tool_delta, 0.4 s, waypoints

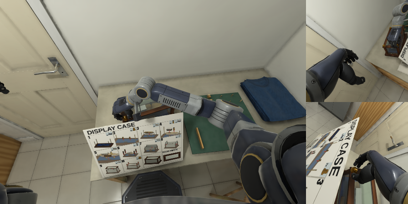R -138 593 302, 1 100 1, -100 1 0, 24, tips 15 27 124, 23 66 126, 6 67 125, -10 41 66, -22 39 60. L -457 318 209, 8 98 19, -36 21 -91, 66, tips 15 -6 125, 21 -87 125, 4 -87 125, -12 -88 122, -27 -89 109. Base. Head -9 56. Camera 1577, 0 83 55, 100 0 0

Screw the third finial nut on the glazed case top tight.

R498500502498500409489t500505500i501493500m500495500r500500500l500500500 L501500500501500500500t500500500i500500500m500499500r500500500l500499500 B500500500 E501499
